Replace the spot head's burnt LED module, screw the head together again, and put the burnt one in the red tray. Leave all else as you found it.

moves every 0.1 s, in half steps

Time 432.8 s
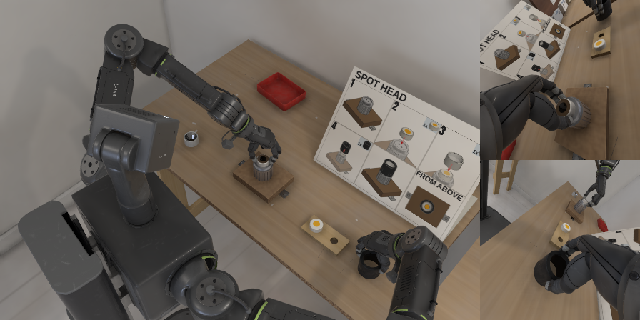C549 R573774407500600500437500578048t512508604i519570605m505569605r492536547l482535543e555717326 L509765482500600500400500502033t513484604i520440606m505438606r492466555l482467549e423687508

Li498515496m499515495l501500498
L496500498r500500498l501499498
Lr500500498
L497498500r499500498l500500498
hold
Lm500516494r500500498l500500498
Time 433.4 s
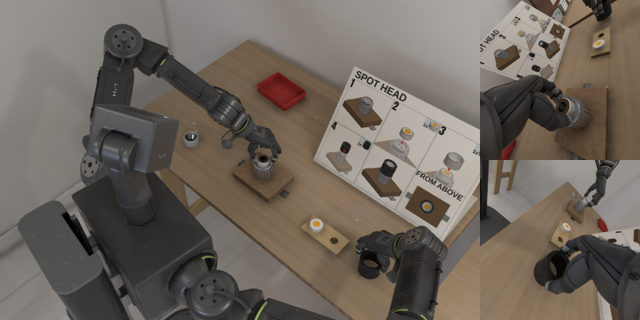C549 R573773407500600500437500578048t512508604i519570605m505569605r492536547l482535543e555717326 L509764482500600500400500502031t512482604i520440606m505438606r492466551l483467546e423687508

hold
hold
Lr500499498l500499498
hold
L496498498
hold
Lr499499499l500499499
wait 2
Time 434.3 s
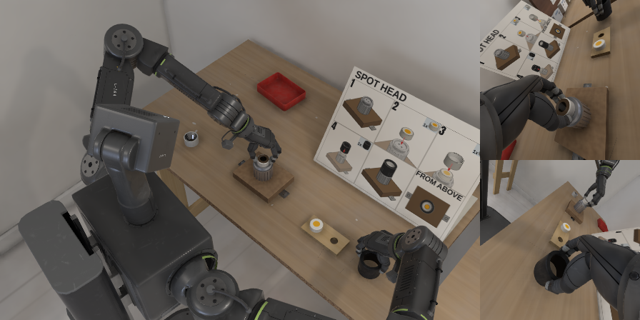C549 R573774407500600500437500578048t512508604i519570605m505569605r492536547l482535543e555717326 L509764482500600500400500502031t512482604i520440606m505437606r491464547l482465543e423687508

hold
Rt502523496 L496496498
hold
L494494500
hold
L496492498
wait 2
